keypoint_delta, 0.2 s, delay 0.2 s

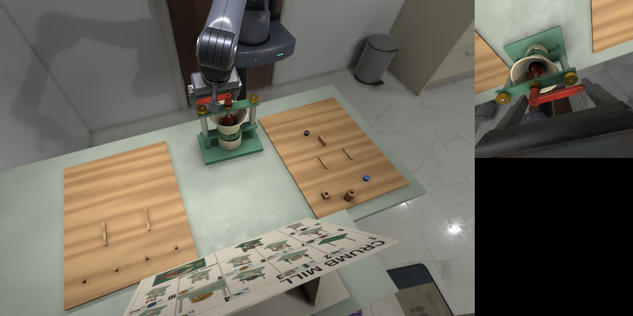R -63 507 557, -10 92 37, -96 0 -28, 105. Base. Camera 1582, 0 82 58, 100 0 0

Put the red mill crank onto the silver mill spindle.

R500505500487500495515499503 B500500500
